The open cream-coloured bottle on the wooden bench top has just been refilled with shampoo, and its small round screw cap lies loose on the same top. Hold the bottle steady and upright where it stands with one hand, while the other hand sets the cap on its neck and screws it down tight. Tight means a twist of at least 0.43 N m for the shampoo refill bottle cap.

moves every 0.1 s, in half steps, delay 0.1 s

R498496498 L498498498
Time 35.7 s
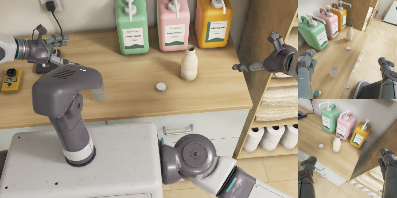C555 R573684413469555578581473552126t500425646i512574647m488574647e591700288 L431689424574555539549496413126t500575645i512426647m488426647e330724371

R492502501
R485510506
R468524514
R447538525
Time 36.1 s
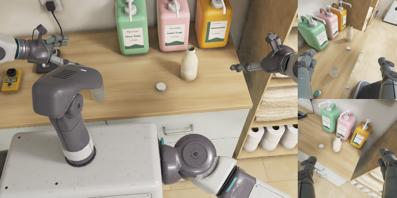C555 R570686415469555577581473552126t500425646i512574647m488574647e592700288 L431689424574555539549495413126t500575645i512426647m488426647e330724371

R428552535498500498500
R419562543493498495500
R413568547487494490500t500502500i500499500m500499500e535460568
R413568547480492486500t500507503i500495502m500495502e542458595
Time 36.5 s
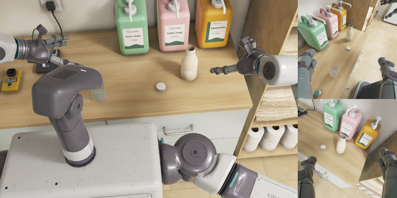C555 R554700424470561574579472555126t500426646i512573647m488573647e596694296 L431689424574555539549496413126t500575645i512426647m488426647e330724371

R413564547476492485500t500502500i500498500m500498500e542460622
R413564545472490483500t500504499i500496499m500496499e535470647
R413566545469488482500t500508498i500492499m500492499
R415566547467488482500t500510499i500490499m500490499
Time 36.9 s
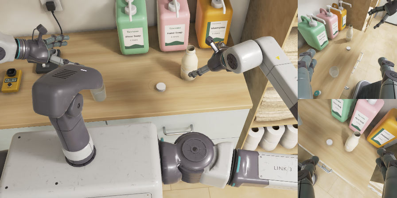C555 R536715435473577558571476566117t500433646i512567647m488567647e604688325 L431689425574555539549495413126t500575645i512426647m488426647e330724371

R417568545467488482500t500509500i500489500m500489500
R417570545467486482500t500507500i500490500m500490500
R423574544468486484500t500506500i500489500m500489500
R425580542468486484500t500506500i500495500m500495500
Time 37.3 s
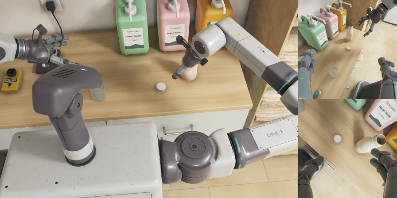C555 R521729443478590537563484576096t500442646i512555647m488555647e601687351 L431689425574555539549495413126t500575645i512426647m488426647e330724371

R430584539472488485500t500506500i500493500m500493500
R434586535474488487500t500507500i500495500m500495500e434516611
R447582527479490491500t500508500i500495500m500495500e440516586
R458568521485494494500t500508500i500495500m500495500
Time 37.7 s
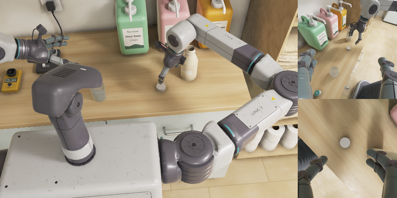C555 R507748451485598515554496584080t500450646i512547647m488547647e589690378 L430689425574555539549495413126t500575645i512426647m488426647e330724371

R472554514492496497500t500507500i500495500m500495500
R483534508496498499500t500500499i500495500m500495500
R494516503t500499500
Rt500501500i500499500m500499500
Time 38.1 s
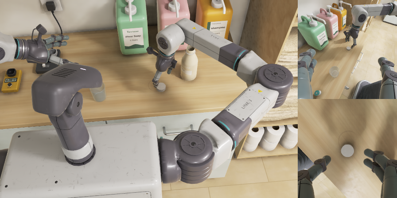C555 R502759454487599508552500585069t500455645i512542647m488542647e581694388 L430689424574555539549495413126t500575645i512426647m488426647e330724372

Rt500506500i500497500m500497500
Rt500502500i500499500m500499500
Rt500502500i500498500m500498500
Rt500499500i500501500m500501500
R500496498
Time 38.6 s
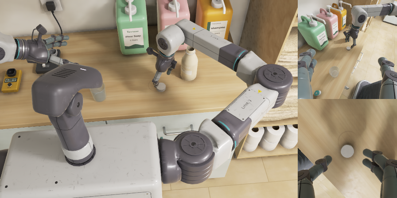C555 R502759454487599509552500585065t500458646i512540647m488540647e581694388 L430689425574555539549495413126t500575645i512426647m488426647e330724371

R499494496
hold
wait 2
R500504498
R500516498t500501500i500499500m500499500
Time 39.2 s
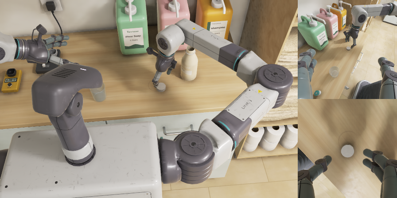C555 R502758454487599509552500585066t500458645i512541647m488541647e581694388 L431689425574555539549495413126t500575645i512426647m488426647e330724372

R498532498
R498544498t500503500i500497500m500497500
R498550500t500503500
R498544500t500502500
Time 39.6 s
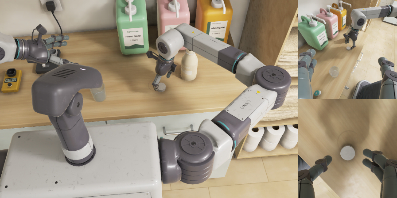C555 R502766454487599508552500585062t500460646i512539647m488539647e580697389 L430689424574555539549495413126t500575645i512426647m488426647e330724372

R498530498t500502500
R500516498t500506499i500495499m500495499
R500506498t500501500i500499500m500499500
Rt500505500i500496500m500496500
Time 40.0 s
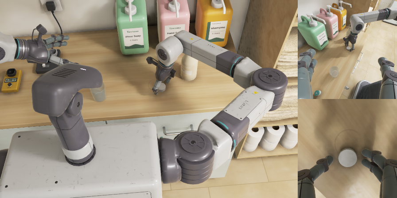C555 R501773454487599508552500585055t500464645i512536646m488536646e580699389 L430689425574555539549495413126t500575645i512426647m488426647e330724372

Rt500499500i500500501m500500501
Rt500502500i500498500m500498500
Rt500507500i500493500m500493500
Rt500512500i500488500m500488500
Rt500512500i500488500m500488500
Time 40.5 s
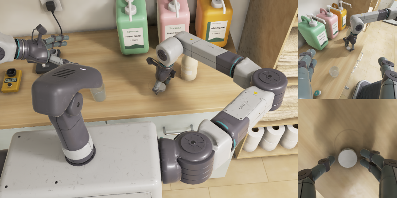C555 R501773454487599509552500585046t500469645i512532647m488532647e579699389 L430689425574555539549495413126t500575645i512426647m488426647e330724371

Rt500511500i500488500m500488500
Rt500502499i500498499m500498499
Rt500506497i500496498m500496498
Rt500511496i500494497m500494497
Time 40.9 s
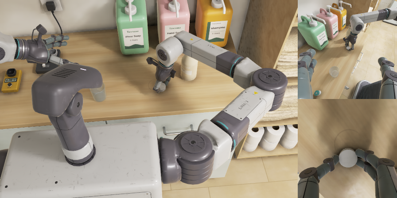C555 R501773454487599509552500585033t500474646i512525647m488525647e579699389 L430689424574555539549495413126t500575645i512426647m488426647e330724371

hold
Rt500511497i500492498m500492498
hold
Ri500491498
hold
R500496498 L502498498
R499490496 L510504499
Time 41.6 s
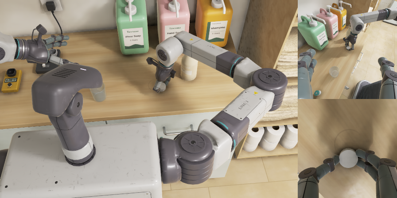C555 R501773454487599509552500585032t500476645i512525646m488525646e579699389 L430689425574555539549495413126t500575645i512426647m488426647e330724372

R501482496 L523512503
R503466494500498500500 L544528511504498498500
R505448491500496500500 L563542518505496495500
R507420489500490500500 L579554522505494495500
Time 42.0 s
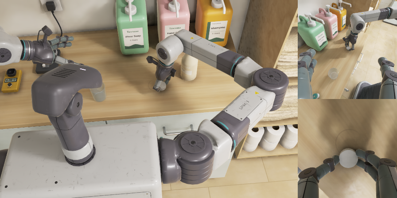C555 R501769454487599508552500585032t500476645i512525646m488525646e580698388 L435692426574554540549496413126t500575645i512426647m488426647e332726373

R508396487500484500500e509462493 L590560527505492495500t500499500i500501500m500501500
R510384485500478498500 L594564526507492493500t500496501i500504501m500504501
R512380484498474498500 L596566526509492491500t500498500i500502500m500502500e562548512
R519384490498472500500 L594566526509490491500t500497501i500502501m500502501e566550510
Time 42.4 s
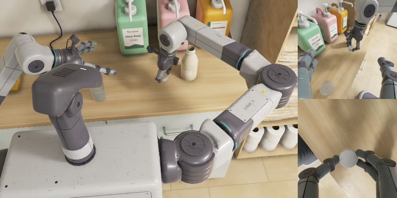C555 R504747451486599507540499592032t500476645i512525646m488525646e583689386 L456706432574549546554497416126t500573646i512428647m488428647e345735377

R531388502500472500500 L594568528509490491500t500493502i500505501m500505501e569548507
R556416527500472500500 L594564528509490493500t500499500i500499500m500499500e569544503
R577448549498472498500 L594566528509490493500t500496501i500504501m500504501
R587474563498474500500 L593566530509490491500t500502498i500499499m500499499
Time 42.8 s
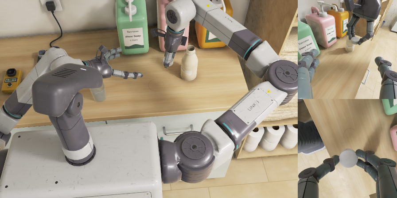C555 R513727454485599504521500598032t500476645i512525646m488525646e585684384 L477721439574542553559499419122t500569647i512430648m488430648e360745378

R583490568500478500500 L591570531507490491500t500500499i500501500m500501500
R572498559502482500500 L589568533507490493500t500491502i500507502m500507502
R556498545502488498500 L585568533507492493500t500497499i500503499m500503499
R536498530 L579570536507494493500t500498499
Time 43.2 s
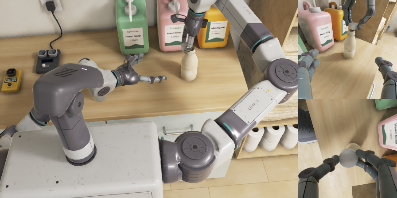C555 R530725468484599501505500600032t500476645i512525646m488525646e583685386 L497735446572535560564500423113t500564647i512434648m488434648e375752377

R520496518 L574570539505494495500i500500498m500500498
R507496507 L561560537e564508498
L546550530t500492501i500506501m500506501
L527534521t500499500i500501500m500501500
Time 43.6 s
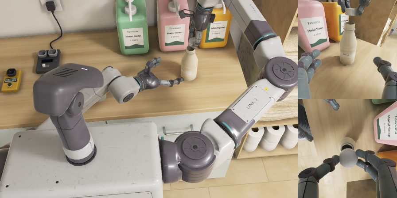C555 R534725472485599501504500600032t500476645i512525646m488525646e582684387 L512749454571531563566500425112t500565646i512436647m488436647e388754376

L514518514t500501500
L505506505t500504499
hold
hold
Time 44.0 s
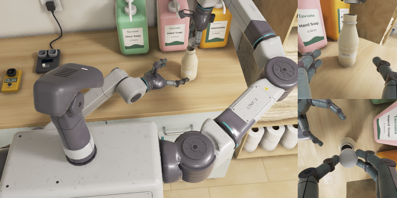C555 R534725472485599501504500600032t500476645i512525646m488525646e582684387 L515753457571531563566500425109t500564646i512437647m488437647e390753377

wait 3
L496494499
L496494497
hold
hold
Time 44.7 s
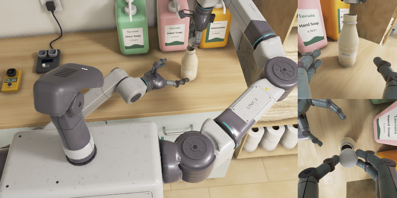C555 R534726472485599501504500600032t500476645i512525646m488525646e582684387 L515753457571531563566500425111t500565645i512437647m488437647e390753377

hold
L504498503
L513504510
L525512521
L536518530t500496500i500502500m500502500
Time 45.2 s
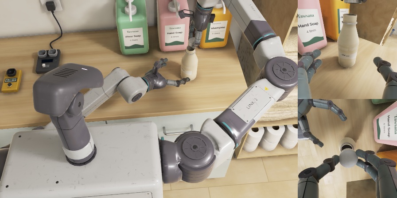C555 R534725471485599501504500600032t500476645i512525646m488525646e582684387 L516754458571531563566500425111t500565645i512437647m488437647e392753378

L543518535
L545522535t500491501i500506501m500506501
R496496497 L539520533t500496500i500504500m500504500
L532516528t500496500i500506500m500506500
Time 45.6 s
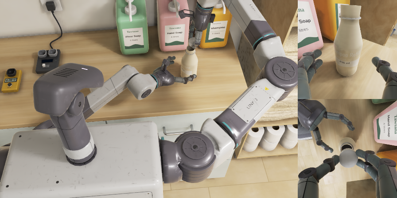C555 R534726472485599501504500600032t500476645i512525646m488525646e582684387 L526759467571531563566500425100t500558646i512441647m488441647e403746383

L523510519t500496500i500499500m500499500
R498496498 L513504510t500494501i500505501m500505501
Lt500502500i500501500m500501500
L500498498t500500499i500503499m500503499
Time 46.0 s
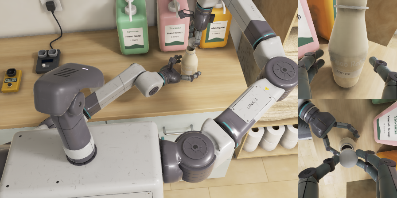C555 R534726472485599501504500600032t500476645i512525646m488525646e582684387 L531762471571531563566500425092t500553646i512444648m488444648e408743385

Lt500499499i500502499m500502499
Lt500492499i500507499m500507499
Lt500490500i500512500m500512500
Lt500491500i500512500m500512500
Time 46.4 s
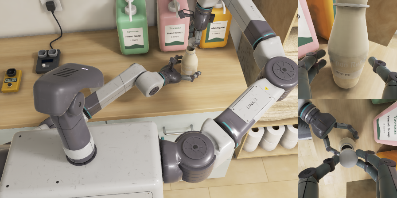C555 R534725472485599501504500600032t500476645i512525646m488525646e582684387 L531762471571531563566500425083t500550645i512450646m488450646e408743384

Lt500494500i500512500m500512500
Lt500495500i500512500m500512500
Lt500495500i500511500m500511500
Lt500500501i500501500m500501500
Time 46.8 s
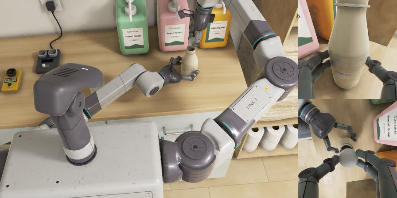C555 R534726472485599501504500600032t500476645i512525646m488525646e582684387 L531762471571531563566500425064t500543645i512462647m488462647e408743384

Lt500488499i500506499m500505499
Lt500477496i500513497m500513497
Lt500471493i500519496m500519496
L498496498t500473494
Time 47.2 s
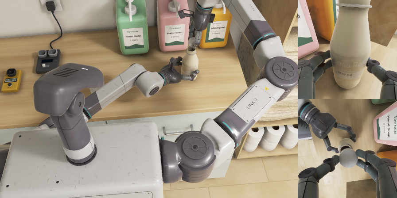C555 R534726472485599501504500600032t500476645i512525646m488525646e582684387 L531762471571531563566500425060t500541645i512464647m488464646e408743384

Lt500472493i500522495m500522495
L498498498
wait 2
R498498496
R495502495
R493504495
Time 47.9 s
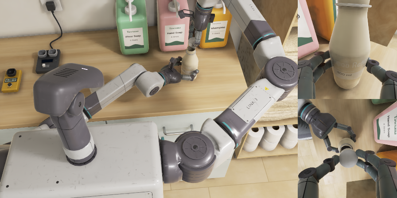C555 R534726471485599501504500600032t500476645i512525646m488525646e582685387 L531762471571531563566500425059t500540645i512464647m488464646e408743384

R493506495
R493506493
R493506493
R493504495
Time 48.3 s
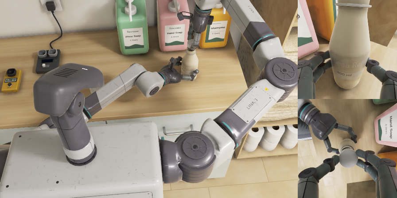C555 R533728471485599501504500600032t500476645i512525646m488525646e582685387 L531762471571531563566500425059t500540645i512464647m488464646e408743384

R494506497
R496506497
R498506496
R498506498
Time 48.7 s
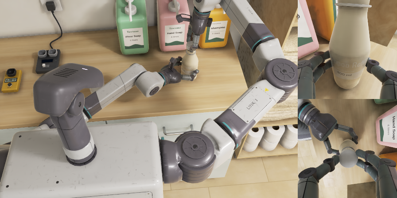C555 R532730470485599501504500600032t500476645i512525646m488525646e583686386 L531762471571531563566500425059t500540645i512464647m488464646e408743384

R498508498
R498508498
R498508496
R498508496
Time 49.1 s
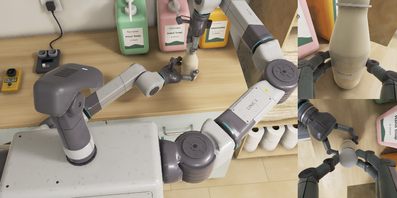C555 R532732470485599501504500600032t500476645i512525646m488525646e583687386 L531762471571531563566500425059t500540645i512464647m488464646e408743384

R500506498
R500504498
hold
hold
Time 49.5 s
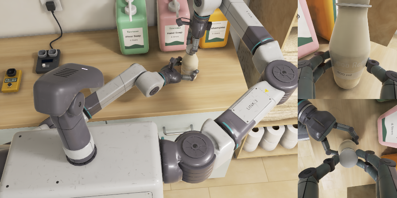C555 R532734470485599501504500600031t500476645i512525646m488525646e583687386 L531762471571531563566500425059t500540645i512464647m488464646e408743384

R498500496500522500500t500517494i500487496m500487497
R498500496500548500500t500524490i500481494m500481494e507494491
R498498496500574500500t500525489i500480494
R496498497500592502500m500480494
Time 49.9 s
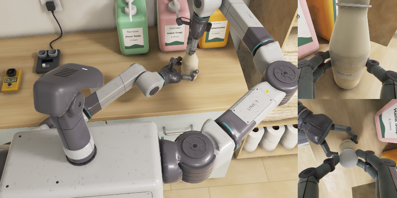C555 R532734470485599505527499596030t500477645i512524646m488524646e584686384 L531762471571531563566500425059t500540645i512464647m488464646e408743384

R496498497500598502500m500481494
R496498497500602500500
R496498497498600500500
R496498499498602500500
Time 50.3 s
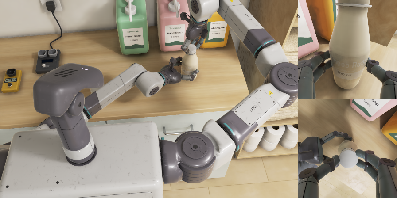C555 R532734470491599513578499562030t500477645i512524646m488524646e586686383 L531762471571531563566500425059t500540645i512464647m488464646e408743385

R496498499500602500500e491492511
R496498499500602500500
R496498499500602502500
R496498501500598502500
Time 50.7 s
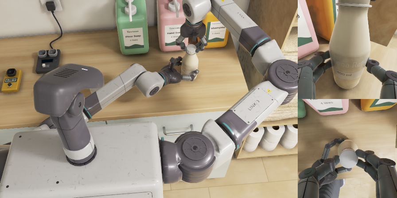C555 R531734471503599515599499484030t500477645i512524646m488524646e583684386 L531762471571531563566500425059t500540645i512464647m488464646e408744385

R498498500500600500500
R498498498500602500500e475488525
R498498498502602500500
R498498500502600500500
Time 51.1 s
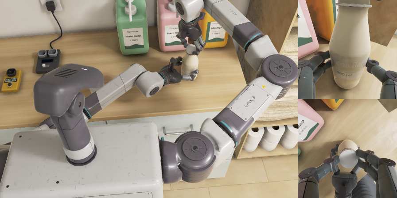C555 R532734471511599510570499429030t500477645i512524646m488524646e580683389 L531762471571531563566501425059t500540645i512464646m488464646e408743385

R500498500500600500500
R500498500500602500500
R500498500500600500500
R500498498500600500500
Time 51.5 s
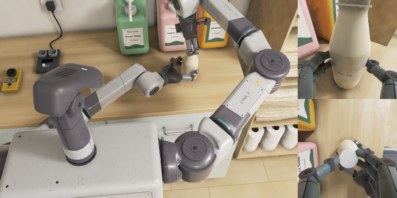C555 R532734471515599499495499400030t500477645i512524646m488524646e575683394 L531762471571531563566501425059t500540645i512464646m488464646e408743384

R500498498502586500500
R500498498502576498500
R500498498500566498500
R500498498500564500500
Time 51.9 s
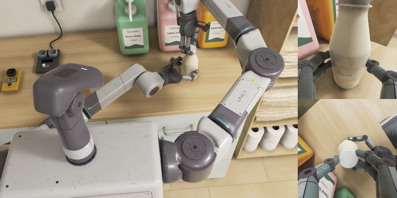C555 R532734471512599490439500421030t500477645i512524646m488524646e572684396 L531762471571531563566501425059t500540645i512464646m488464646e408743384

R500498498500560500500
R499498496500552500500
R499498496502548500500
R500498498502548498500
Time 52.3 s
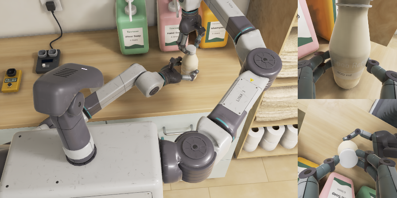C555 R532734471507599486412499452030t500477645i512524646m488524646e572685396 L531762471571531563566500425059t500540645i512464646m488464646e408743384

R500498498500548498500e496498502
R499498496500546500500
R499498496500548500500
R499498496500546500500
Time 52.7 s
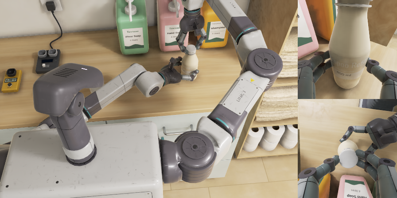C555 R532734471503599485402500480030t500477645i512524646m488524646e573685396 L531762471571531563566500425059t500540645i512464647m488464647e408743385

R498498498500536500500
R498498498500524498500
R498498498500520498500
R498498498500518500500
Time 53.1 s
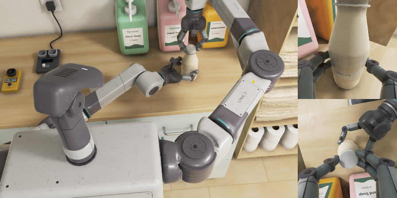C555 R532734471499599484400500507030t500477645i512523646m488525646e573686395 L531762471572531562566500424059t500539645i512464647m488464647e407742385

R500496498500496500500 L498496498500500500500
hold
hold
R498496496500504498500
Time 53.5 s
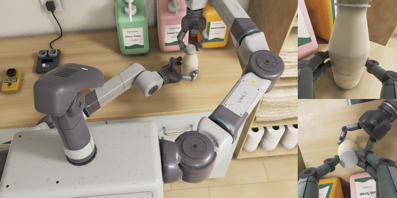C555 R532734471498599484400499506030t500477645i512523646m488525646e573686395 L531762471573531561565500424059t500539645i512464647m488464647e407742386

hold
Rt500517494i500487496m500485496 Lt500481497i500517497m500517497
Rt500505498i500496499m500496499 Lt500494500i500505500m500505500
Rt500499500i500501500m500501500 Lt500501500i500499500m500499500
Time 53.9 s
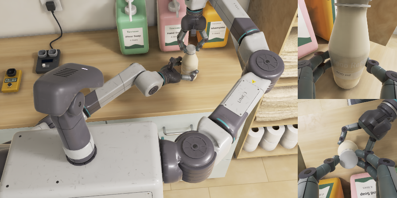C555 R532734471498599484400499507030t500477645i512524646m488525646e573686395 L531762471572531562565500424059t500540645i512464647m488464647e407742386

Rt500499500i500501500m500501500 Lt500501500i500499500m500499500
Rt500499500i500502500m500502500 Lt500501500i500498500m500498500
Rt500499500i500502500m500502500 Lt500501500i500498500m500498500
Rt500494500i500507500m500506500 Lt500505500i500493500m500493500
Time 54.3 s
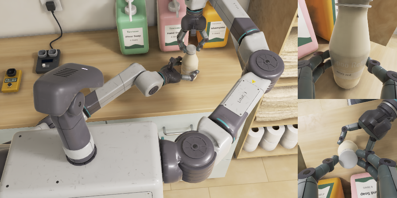C555 R532734471499599484400500507035t500474645i512526647m488527646e573686396 L531762471572531562565500424064t500543645i512461647m488461647e407742385

Rt500486500i500512500m500511500 Lt500512500i500488500m500488500
Rm500509500 Li500489499m500489499
Lt500505500
Rt500497500
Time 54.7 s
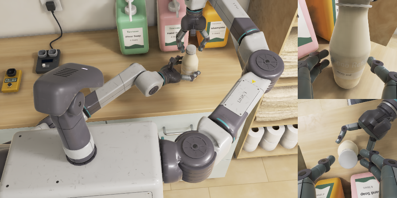C555 R532734471499599484400500507057t500462645i512536647m488537647e573686396 L531762471572531562565500424086t500553645i512450647m488451647e407742385

hold
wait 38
R498494496t500497500i500503500m500503500 L497496494t500501500i500499500m500499500
R498486496 L488492487t500504500i500496500m500496500
R497472492 L477484479t500501500i500499500m500499500
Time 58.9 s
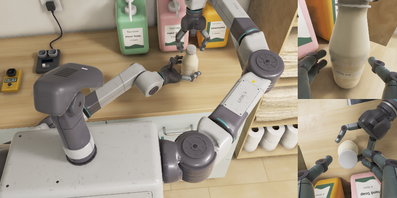C555 R532734471499599484400500507063t500459645i512539647m488539646e573686396 L531762470572531562565500424088t500553645i512448646m488448646e407743385

R496452484 L459474467t500505500i500494500m500494500
R495438476 L448466454t500501500i500498500m500498500
R495434464 L439464445t500507500i500493500m500493500
R495436458 L439462445t500508500i500493500m500492500
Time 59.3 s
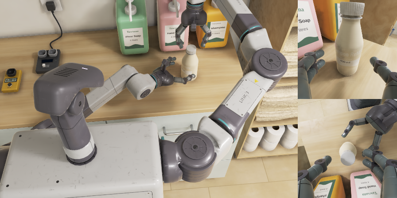C555 R532722466499599484400500507065t500458645i512540647m488540646e575682393 L520756461572531562566500425097t500558645i512443646m488443646e395750380

R495444458e512474486 L445466451
R495450462e512470484 L452470458
R497466474e507476489 L466478470m500499500
R496478484e501488496 L480486482i500499500
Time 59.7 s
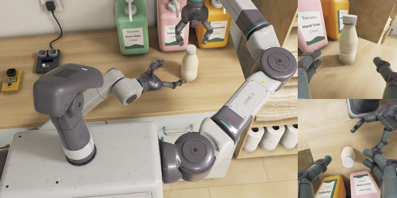C555 R531713459499599484400500507065t500458645i512540647m488540646e579677390 L510751453572531562566500425110t500565645i512437646m488437646e385754376

Re498494500 L491492491
R498496496
hold
hold
